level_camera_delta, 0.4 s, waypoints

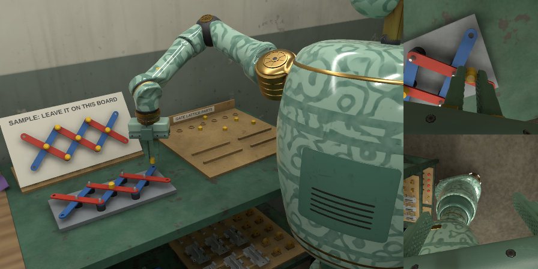R 705 296 908, 0 100 0, 82 0 -57, 110. L -160 539 997, 1 100 0, 100 -1 -5, 15. Base. Camera 628, -1 42 91, 100 3 0

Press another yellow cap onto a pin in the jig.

R500500500500500500500 L476518475500500501485 B500500500
